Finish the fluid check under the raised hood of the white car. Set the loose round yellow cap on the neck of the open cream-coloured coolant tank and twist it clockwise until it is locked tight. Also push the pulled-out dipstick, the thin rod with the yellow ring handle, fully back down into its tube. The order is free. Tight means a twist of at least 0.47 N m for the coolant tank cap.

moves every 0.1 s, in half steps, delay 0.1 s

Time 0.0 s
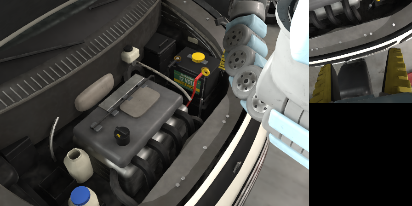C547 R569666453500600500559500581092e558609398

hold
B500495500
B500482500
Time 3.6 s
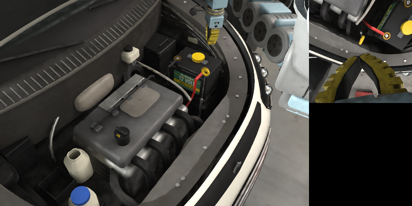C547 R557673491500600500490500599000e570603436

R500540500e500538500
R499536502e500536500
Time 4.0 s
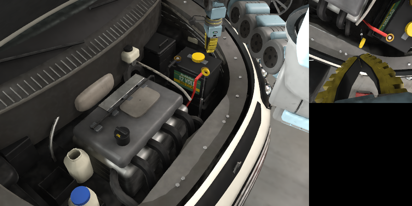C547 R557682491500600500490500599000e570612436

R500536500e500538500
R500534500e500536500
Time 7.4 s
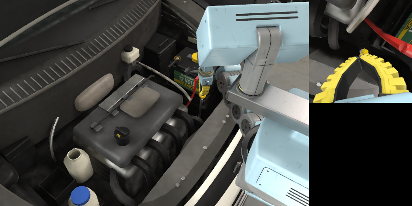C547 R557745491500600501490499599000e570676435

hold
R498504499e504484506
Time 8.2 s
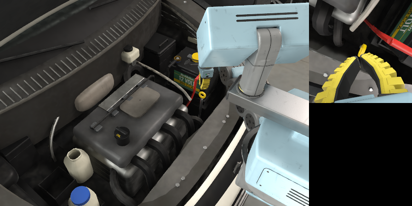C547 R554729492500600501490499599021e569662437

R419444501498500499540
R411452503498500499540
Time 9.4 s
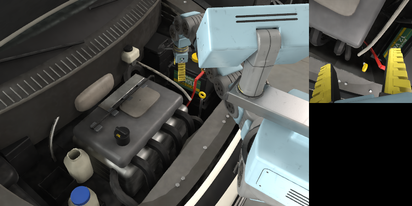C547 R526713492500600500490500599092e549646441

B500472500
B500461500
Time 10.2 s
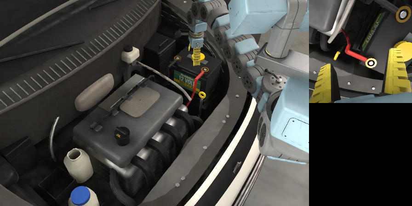C547 R550713525500600500490500599092e574646476

B499439501
B499445500
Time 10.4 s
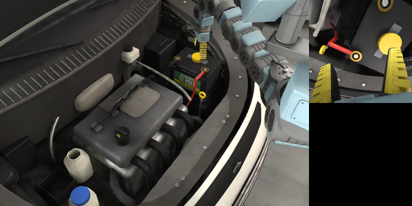C547 R558712537500600500489500599092e582646487

B500452500
B500461500
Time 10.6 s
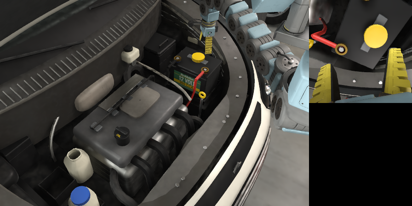C547 R566712546500600500490500599092e589646496

B500471500
B500482500
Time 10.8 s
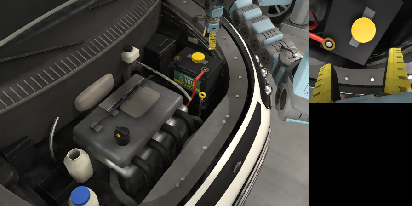C547 R569712552500600500489500599092e591646499

B499493500
hold
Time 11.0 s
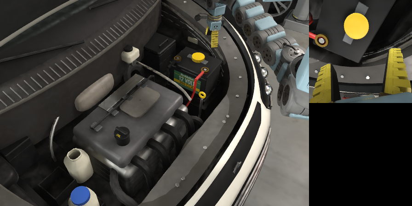C547 R572712556500600500489500599092e594646503

R499502497
hold
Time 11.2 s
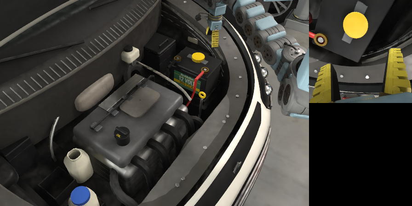C547 R572713555500600500489500599092e594646503

hold
hold
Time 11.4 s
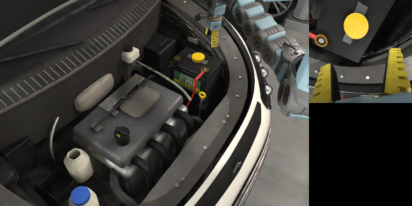C547 R572712555500600500489500599092e594646503

hold
hold
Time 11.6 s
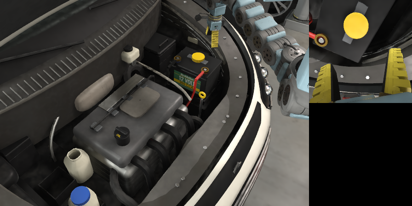C547 R572713555500600500489500599092e594646503

hold
hold
R486514497500506500494
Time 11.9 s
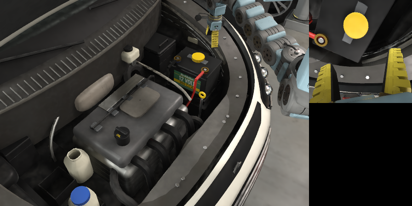C547 R572713555500600500489500599092e594646503

R471530496500512500500
R454550494500516500500
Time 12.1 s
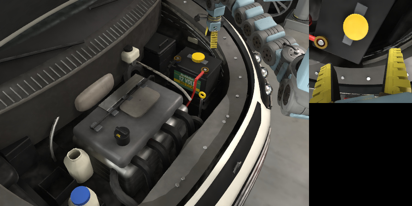C547 R569716554500600500494500600086e592648503

R447562498500520500500
R446566499500520500500
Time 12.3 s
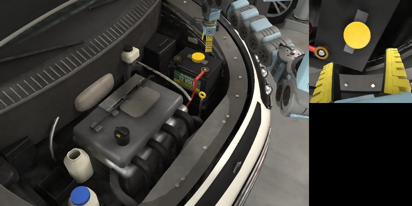C547 R563723554500600499501501600086e587651503

R453562503502518501500
R473556504503512499500
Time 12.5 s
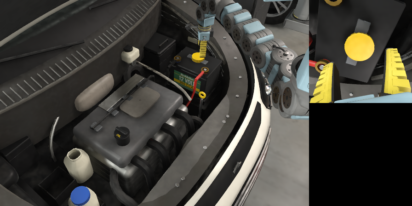C547 R558730554500600498508502600086e581656503

R490550502
R496538503
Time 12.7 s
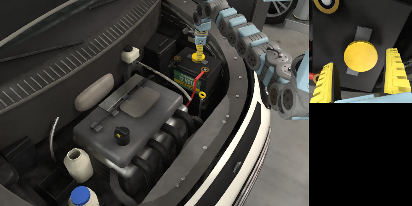C547 R557736554501600499511501599086e579660503

R498526504
R498514504
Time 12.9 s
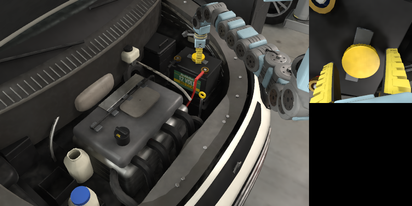C547 R557738554501600499510501599086e579662503

hold
R502500501502500501500
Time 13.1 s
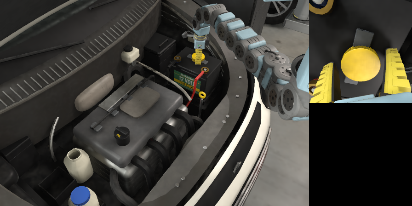C547 R557739554501600499510501599086e579663503

R500500500502500501470
hold
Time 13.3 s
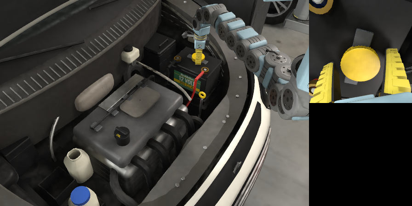C547 R557739554501600500510500599083e580663503

hold
hold
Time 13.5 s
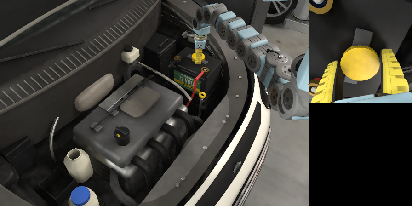C547 R557739554500600500510500599066e580662503

R500502500500502500490
R502482501500506500490
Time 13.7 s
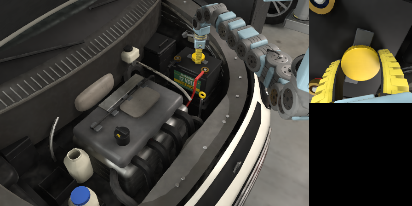C547 R557739554500600500511500599066e580662503

R500458500500510500490
R486436497500514500500
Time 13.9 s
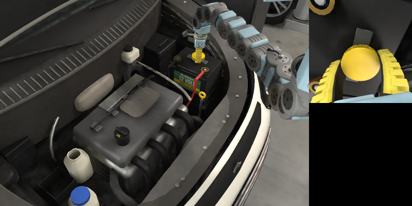C547 R557734554500600500515500599065e580659503

R466428487498518499500
R442438472498518499500
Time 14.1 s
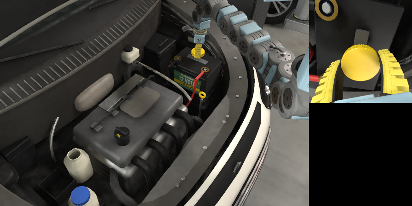C547 R553726553500600501521499598065e578653502

R424452461497516501500
R415464456497514501500
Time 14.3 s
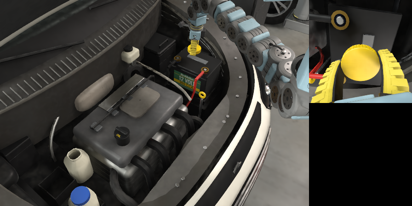C547 R546721549500600501527499596065e574648500

R409474453498512499500
R409478449498514499500
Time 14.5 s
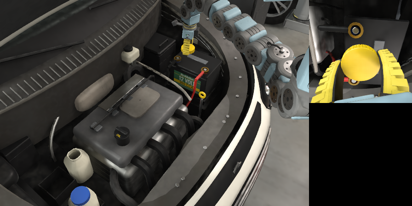C547 R536718544500600500532500595065e567646497

R411478445500514500500
R416478445500514500500
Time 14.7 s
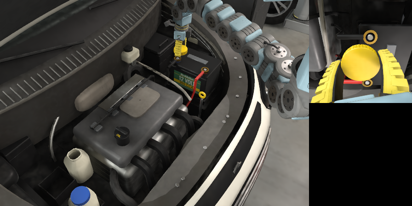C547 R526716538501600500537500593065e560643493

R419478447499512502500
R427484454499510502500
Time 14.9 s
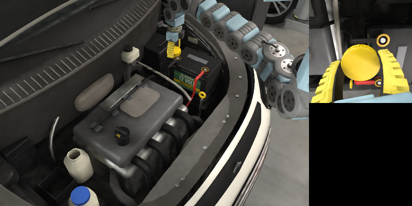C547 R517713532500600500542500591065e555641489

R448490466500508500500
R472494484500506500500
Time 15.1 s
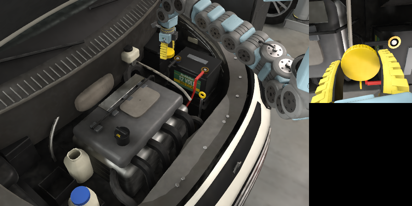C547 R511712528500600500545500589065e550640487

R491498495
hold
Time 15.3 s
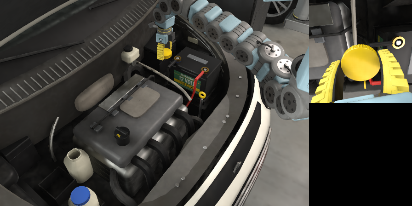C547 R510711527500600500546500589065e549639486

hold
hold
B500505500
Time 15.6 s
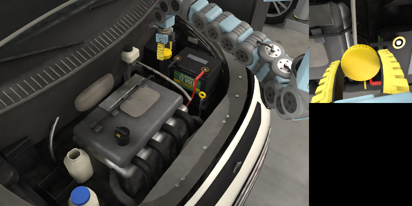C547 R510712527500600500546500589065e549640486

B501512500
B501521500
